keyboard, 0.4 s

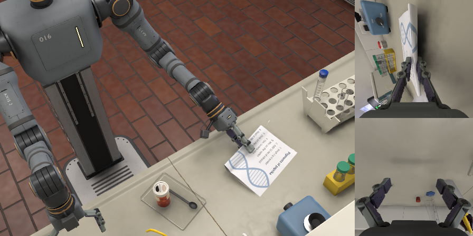R -332 1012 418, 14 96 -23, 85 0 53, 106. L 138 1105 755, 60 57 -55, -42 82 39, 13. Camera 2029, -6 78 63, 100 8 0

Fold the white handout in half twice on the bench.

L> a6 r8 w6 i8 j9 z18
